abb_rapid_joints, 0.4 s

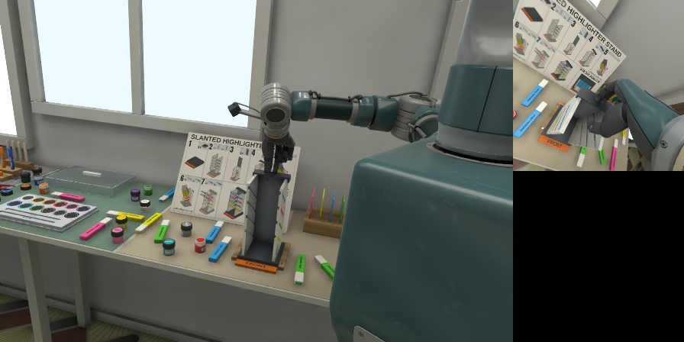R joints 103 59 -99 106 61 -100 104, 549 -318 257, 1 0 -100, 49 -87 0, 44, tips 15 17 125, 23 76 125, 6 76 125, -10 40 66, -21 39 59. Torso joints 707. Base. Camera 0 347 542, 64 -70 -32, -72 -69 8
MoveAbsJ [103.0,59.4,-98.7,106.1,60.8,-100.4,103.7], vmax, fine, tool0;
g_MoveTo 44.0;
Set_thumb [15.0,17.1,124.7];
Set_index [23.2,76.2,125.5];
Set_middle [5.9,76.1,125.0];
Set_ring [-9.6,40.1,65.6];
Set_little [-21.5,39.2,59.2];
Set_torso [706.6];
Set_base [0.0,0.0,0.0];

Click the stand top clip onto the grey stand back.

MoveAbsJ [101.7,59.5,-100.9,105.9,60.0,-97.7,104.9], vmax, fine, tool0;
g_MoveTo 44.1;
Set_thumb [15.1,17.2,124.7];
Set_index [23.3,76.5,125.7];
Set_middle [6.1,75.8,125.4];
Set_ring [-9.6,40.0,64.9];
Set_little [-21.5,38.6,59.4];
Set_torso [707.5];
